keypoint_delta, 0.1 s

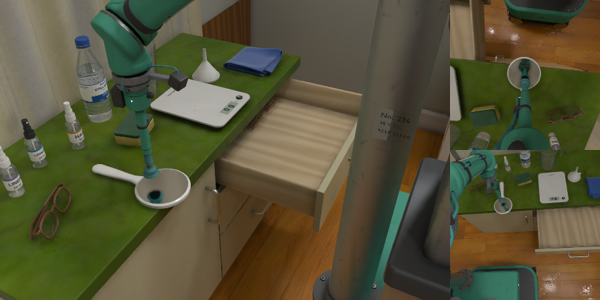R -171 580 679, 0 100 0, -25 0 -97, 40. Camera 757, -2 61 79, 100 4 0

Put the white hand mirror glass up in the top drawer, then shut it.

R501511501499500500499500500
